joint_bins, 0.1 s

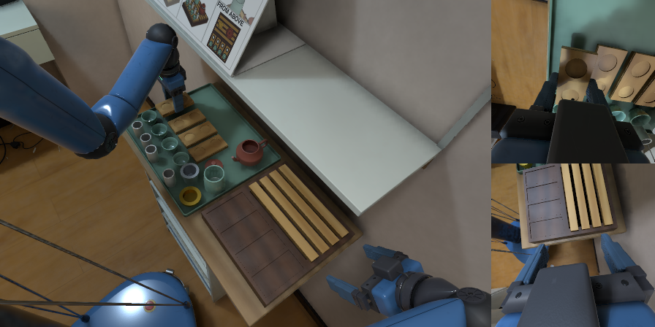R joints -2 36 62 40 -108 -99, 593 -59 164, -22 60 -77, 94 35 0, 94. L joints 55 13 88 0 -101 -35, 327 575 54, 0 1 -100, 35 -94 -1, 51. Torso joints 785. Base. Camera 314 -169 778, 19 53 -83, 96 -27 5

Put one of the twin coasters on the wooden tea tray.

128 128 127 128 128 128 255 124 122 139 128 123 132 130 128 128 128 128
